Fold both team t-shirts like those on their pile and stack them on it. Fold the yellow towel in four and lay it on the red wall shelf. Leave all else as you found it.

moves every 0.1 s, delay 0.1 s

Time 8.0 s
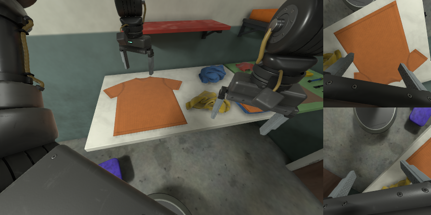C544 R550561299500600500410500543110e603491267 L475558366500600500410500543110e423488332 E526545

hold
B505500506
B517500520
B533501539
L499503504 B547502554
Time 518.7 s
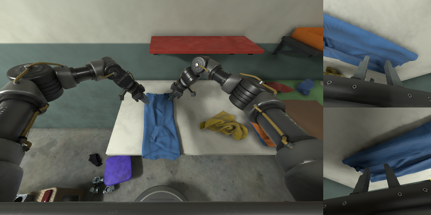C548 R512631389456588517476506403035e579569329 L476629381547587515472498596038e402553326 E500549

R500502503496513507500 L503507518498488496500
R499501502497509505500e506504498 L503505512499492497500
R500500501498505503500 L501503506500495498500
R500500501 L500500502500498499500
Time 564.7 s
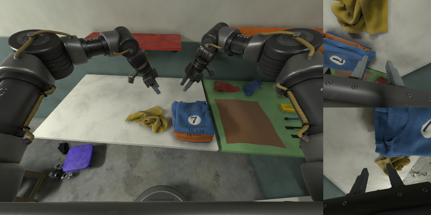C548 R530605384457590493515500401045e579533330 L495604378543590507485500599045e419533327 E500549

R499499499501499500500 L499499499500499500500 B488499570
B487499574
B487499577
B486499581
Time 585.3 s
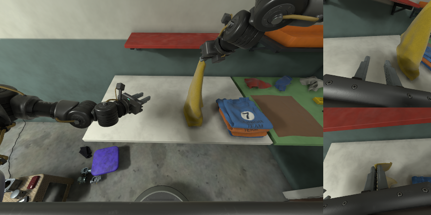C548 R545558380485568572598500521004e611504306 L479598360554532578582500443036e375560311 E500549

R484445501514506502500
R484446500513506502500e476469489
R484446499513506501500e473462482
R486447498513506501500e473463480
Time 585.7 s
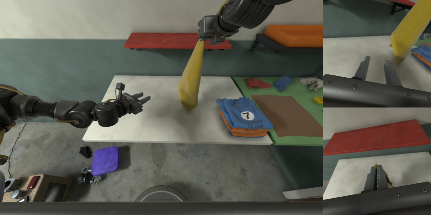C548 R539536380490554584599499513004e603493303 L479598360554532578582500443036e375560311 E500549

R487449498512506502500e475470483
R489458499510505502500e478476485
R491470500507504501500e481480485
R495485500504502500500e488487489
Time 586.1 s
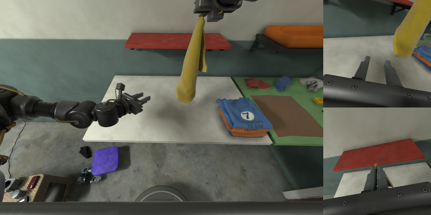C548 R534519380494541591600500506004e594481296 L479598360554531578582500443036e375561311 E500549

R498494500
hold
hold
hold
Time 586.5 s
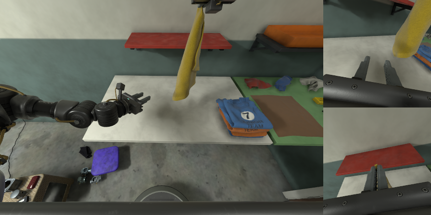C548 R532513379496536593600500504004e590478293 L479598360554531578582500443036e375560311 E500549

hold
hold
hold
hold
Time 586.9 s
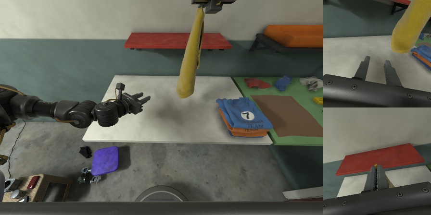C548 R532513380496536593600500504004e590478293 L479598360554532578582500443036e375560311 E500549

hold
hold
hold
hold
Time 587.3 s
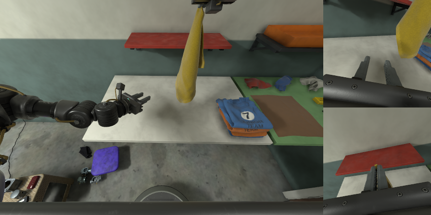C548 R532513380496536593600500504004e590478293 L479598360554532578582500443036e375560311 E500549

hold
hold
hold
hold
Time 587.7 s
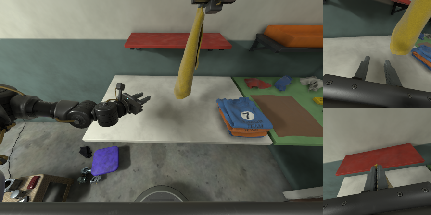C548 R532513380496536593600500504004e590478293 L479598360554532578582500443036e375560311 E500549

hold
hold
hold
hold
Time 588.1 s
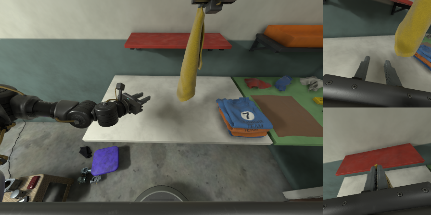C548 R532513380496536593600500504004e590478293 L479598360554532578582500443036e375560311 E500549

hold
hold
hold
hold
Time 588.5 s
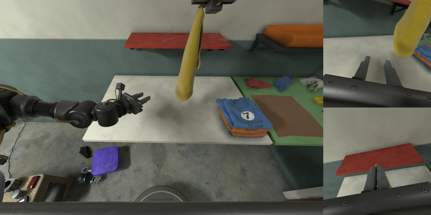C548 R532513380496536593600500504004e590478293 L479598360554532578582500443036e375560311 E500549

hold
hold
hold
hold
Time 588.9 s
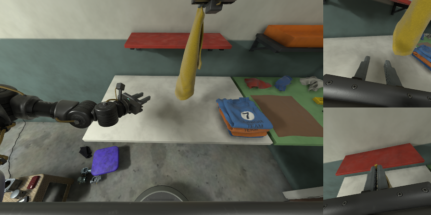C548 R532513380496536593600500504004e590478293 L479598360554532578582500443036e375560311 E500549

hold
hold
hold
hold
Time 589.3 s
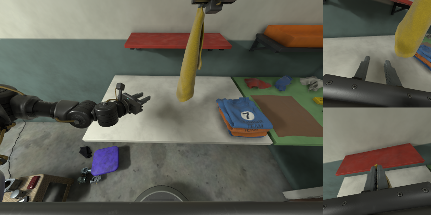C548 R532513380496536593600500504004e590478293 L479598360554532578582500443036e375560311 E500549

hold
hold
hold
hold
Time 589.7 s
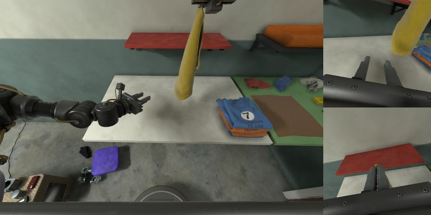C548 R532513380496536593600500504004e590478293 L479598360554532578582500443036e375560311 E500549

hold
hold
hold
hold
